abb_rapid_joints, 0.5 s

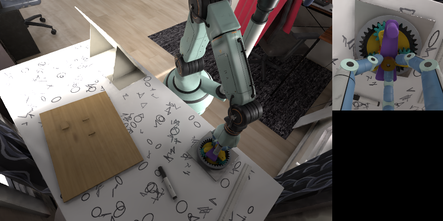R joints -53 7 115 -14 51 3, 263 311 78, -1 -1 -100, 53 85 -1, 23, tips 0 -18 146, 18 14 146, -14 11 146. Torso joints 48. Base. Camera 686 252 753, -54 -26 -80, -54 84 9
MoveAbsJ [-52.6,6.7,115.4,-14.0,50.9,2.7], vmax, fine, tool0;
g_MoveTo 22.7;
Set_thumb [0.0,-17.6,146.3];
Set_index [18.1,13.8,145.7];
Set_middle [-14.1,10.7,145.6];
Set_torso [47.9];
Set_base [0.0,0.0,0.0];

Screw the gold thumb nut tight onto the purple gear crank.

MoveAbsJ [-52.4,6.6,115.4,-13.5,50.9,48.1], vmax, fine, tool0;
g_MoveTo 7.7;
Set_thumb [0.0,-7.6,141.7];
Set_index [11.2,6.7,142.0];
Set_middle [-6.2,2.6,140.6];
Set_base [-0.1,0.0,0.0];
